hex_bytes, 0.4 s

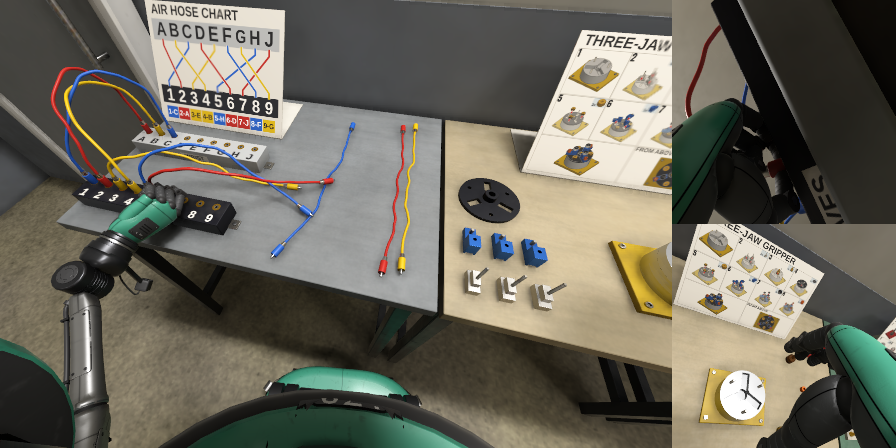R 519 52 127, 0 100 1, 58 -1 82, 96, tips 15 -12 123, 21 106 124, 4 106 125, -13 107 122, -28 104 102. L -385 410 387, -30 3 95, -94 15 -30, 2, tips 16 -35 105, 19 -57 107, 7 -45 63, -10 -43 56, -23 -42 51. Base. Head 5 48. Camera 474, -1 82 58, 100 1 0

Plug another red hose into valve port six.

800800800800800800000800800800800800800800800800800800800800800800800800800800800800FFF80080080080C8077F7800800800800800800800800800800800800800800
